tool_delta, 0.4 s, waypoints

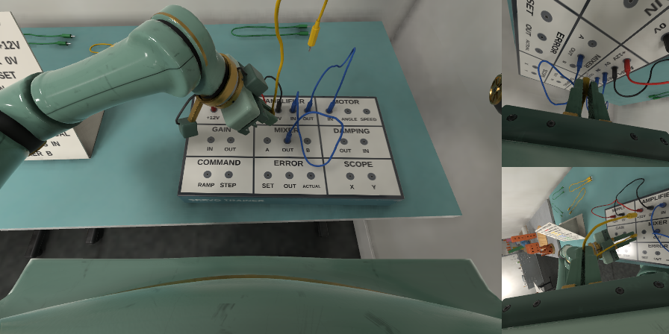R 100 80 273, -72 64 27, 68 73 5, 2. L 33 343 258, 57 80 20, -33 0 94, 10. Base. Head 0 66. Camera 500, 0 91 40, 100 0 0

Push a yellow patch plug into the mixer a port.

R498525516511480474498 L512499517500500500490 B500500500
